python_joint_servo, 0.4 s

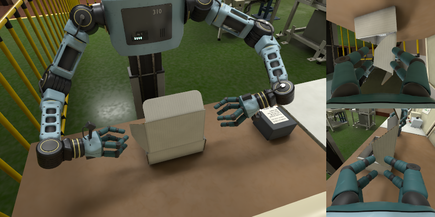R joints 30 39 -25 72 115 -97 -10, 458 -184 157, -22 91 -34, 96 28 11, 17, tips 19 -18 128, 19 15 128, -19 15 127, -19 -15 127. L joints 53 58 -68 79 -43 79 -15, 453 191 159, -21 -86 -46, 96 -28 9, 48, tips 18 32 131, 19 -33 131, -19 -31 131, -19 31 131. Torso joints 794. Base. Camera 882 -137 696, -69 16 -70, 26 97 -3
right.servo_j([0.520, 0.684, -0.439, 1.250, 2.006, -1.688, -0.167])
right.gripper.move(0.017)
right.move_thumb(0.019, -0.018, 0.128)
right.move_index(0.019, 0.015, 0.128)
right.move_middle(-0.019, 0.015, 0.127)
right.move_ring(-0.019, -0.015, 0.127)
left.servo_j([0.929, 1.007, -1.190, 1.378, -0.748, 1.376, -0.263])
left.gripper.move(0.048)
left.move_thumb(0.018, 0.032, 0.131)
left.move_index(0.019, -0.033, 0.131)
left.move_middle(-0.019, -0.031, 0.131)
left.move_ring(-0.019, 0.031, 0.131)
torso.move(0.794)
base.move(0.000, 0.000, 0.000)

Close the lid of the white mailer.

right.servo_j([0.615, 0.573, -0.482, 1.228, 1.987, -1.705, -0.145])
right.gripper.move(0.040)
right.move_thumb(0.019, -0.028, 0.131)
right.move_index(0.019, 0.028, 0.131)
right.move_middle(-0.019, 0.028, 0.131)
right.move_ring(-0.019, -0.028, 0.131)
left.servo_j([0.934, 0.835, -1.157, 1.243, -0.662, 1.462, -0.339])
left.gripper.move(0.022)
left.move_thumb(0.018, 0.023, 0.129)
left.move_index(0.019, -0.019, 0.128)
left.move_middle(-0.019, -0.019, 0.129)
left.move_ring(-0.019, 0.019, 0.129)
